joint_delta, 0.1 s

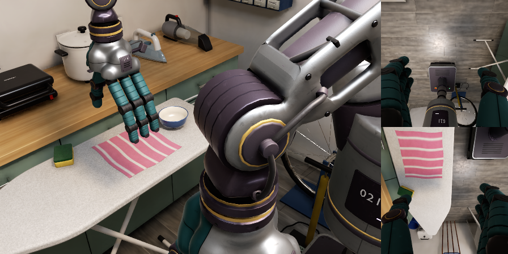R joints 44 19 3 101 -21 48 -119, 480 -665 1152, 0 0 -100, 0 100 0, 202, tips 0 -119 232, 37 116 235, 0 116 235, -37 116 235. L joints -30 48 -14 84 -10 56 116, 728 -39 1177, 0 0 -100, 0 -100 0, 202, tips 0 120 232, 37 -117 234, 0 -117 234, -37 -117 234. Torso joints 259. Camera 963 127 1709, -58 -59 -56, -70 71 -2

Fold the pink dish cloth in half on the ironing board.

R500499502499500503501500 L499498499500500503500500 T474
